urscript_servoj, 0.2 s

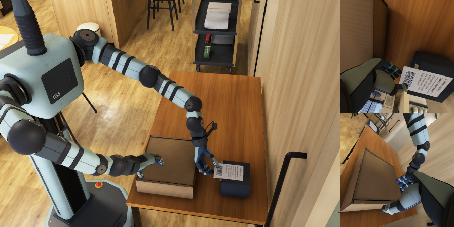R joints 106 22 32 96 -15 -8 -83, 502 -14 953, 6 24 -97, 28 93 25, 66, tips 12 0 105, 18 79 105, 3 79 105, -10 79 102. L joints 65 16 118 34 53 16 85, 694 156 881, 87 -22 -45, 49 15 86, 27, tips 13 -19 104, 18 -59 106, 3 -59 105, -10 -60 102. Torso joints 829. Base. Camera 977 -616 1869, -40 65 -65, 87 50 -4
servoj([1.8473, 0.3841, 0.5611, 1.6762, -0.2563, -0.1402, -1.4555]) # right
rq_move(45) # right
set_thumb([0.012, 0.000, 0.105]) # right
set_index([0.018, 0.079, 0.105]) # right
set_middle([0.003, 0.079, 0.105]) # right
set_ring([-0.010, 0.079, 0.102]) # right
servoj([1.1426, 0.2725, 2.0517, 0.6015, 0.9220, 0.2707, 1.4907]) # left
rq_move(170) # left
set_thumb([0.013, -0.019, 0.104]) # left
set_index([0.018, -0.059, 0.106]) # left
set_middle([0.003, -0.059, 0.105]) # left
set_ring([-0.010, -0.060, 0.102]) # left
set_torso([0.829])
set_base([0.000, 0.000, 0.0000])

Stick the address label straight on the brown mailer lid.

rq_move(46) # right
set_index([0.018, 0.078, 0.105]) # right
servoj([1.1466, 0.2555, 2.0415, 0.5554, 0.8901, 0.2475, 1.4606]) # left
rq_move(168) # left
set_thumb([0.013, -0.020, 0.104]) # left
set_index([0.018, -0.059, 0.105]) # left
set_ring([-0.011, -0.059, 0.102]) # left
set_base([0.000, 0.000, -0.0002])
